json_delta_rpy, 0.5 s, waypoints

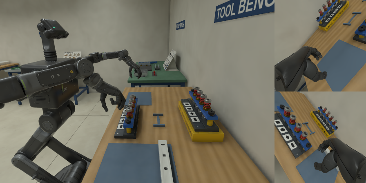R 416 -237 1050, 1 0 -100, 90 43 1, 44, tips 15 17 124, 23 76 126, 6 76 125, -10 40 66, -22 39 59. L 455 417 1022, 0 0 -100, -96 29 -1, 50, tips 15 -14 124, 24 -80 125, 6 -80 125, -10 -40 66, -21 -39 60. Base. Camera 591 -854 1359, -9 93 -35, 100 8 -4

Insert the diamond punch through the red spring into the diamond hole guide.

{"right": {"position": {"x": -26.1, "y": -94.3, "z": 12.1}, "rotation": {"roll": -0.3, "pitch": 0.0, "yaw": -7.3}, "thumb": {"thumb_x": -0.2, "thumb_y": 0.1, "thumb_z": 0.0}, "ring": {"ring_x": -0.1, "ring_y": 0.2, "ring_z": -0.5}, "little": {"little_x": 0.2, "little_y": -0.1, "little_z": 0.0}}, "left": {"position": {"x": -0.6, "y": -0.6, "z": 0.6}, "rotation": {"roll": 0.1, "pitch": 0.0, "yaw": 0.0}, "thumb": {"thumb_x": 0.0, "thumb_y": 0.3, "thumb_z": 0.0}, "middle": {"middle_x": 0.0, "middle_y": -0.1, "middle_z": 0.0}, "little": {"little_x": -0.2, "little_y": 0.0, "little_z": -0.3}}}
